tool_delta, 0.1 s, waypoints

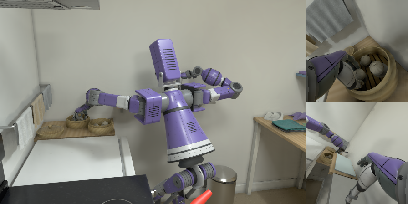R 150 431 1830, -46 88 8, -87 -47 16, 96, tips 15 -12 123, 21 106 124, 4 106 125, -13 107 122. L -521 684 1734, -8 100 -3, 94 8 32, 34, tips 15 -21 124, 24 -70 125, 7 -70 125, -10 -41 60. Base. Camera 724, 1 29 96, 100 -2 0

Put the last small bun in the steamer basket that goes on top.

R500500500500500501500 L500500506500500500485t500496500i500501500m500503499r500501501 B500500500
